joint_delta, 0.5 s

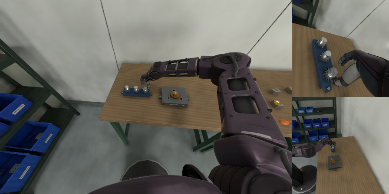R joints 97 32 -117 88 69 -37 47, 595 -74 90, 0 0 -100, 91 42 0, 44, tips 13 12 104, 20 68 105, 5 68 105, -9 34 56, -18 33 50. Torso joints 687. Base. Head -8 51. Camera 127 -12 552, 62 -9 -78, -14 -99 0

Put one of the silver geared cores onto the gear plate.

R480496500491479509510499t500500500i500500500m500500500r500500500l500500500 B500500500
